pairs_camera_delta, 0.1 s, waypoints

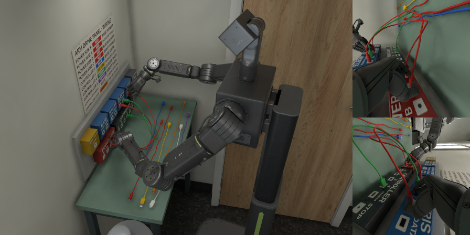R -246 -123 1712, -70 48 52, -16 61 -78, 3, tips 17 28 90, 16 49 92, 5 38 53, -8 36 47, -18 35 43. L -301 135 1571, -68 44 58, -31 54 -78, 3, tips 16 -28 90, 16 -48 91, 6 -38 53, -9 -36 47, -18 -35 43. Base. Camera 1975, 0 -80 -60

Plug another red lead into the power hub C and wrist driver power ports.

R: position x=-11 y=+0 z=+3 rotation rx=+0.3 ry=+0.4 rz=-0.1 grip=-3 thumb thumb_x=+1 thumb_y=+22 thumb_z=-14 index index_x=+4 index_y=-19 index_z=-14 middle middle_x=+0 middle_y=+0 middle_z=+0 ring ring_x=+0 ring_y=+1 ring_z=-1 little little_x=+0 little_y=+0 little_z=+0 | L: position x=-11 y=+0 z=+2 rotation rx=+0.0 ry=-0.2 rz=-0.5 grip=-3 thumb thumb_x=+1 thumb_y=-22 thumb_z=-13 index index_x=+4 index_y=+20 index_z=-15 middle middle_x=+0 middle_y=+0 middle_z=-1 ring ring_x=+0 ring_y=+0 ring_z=+0 little little_x=+0 little_y=-1 little_z=-1
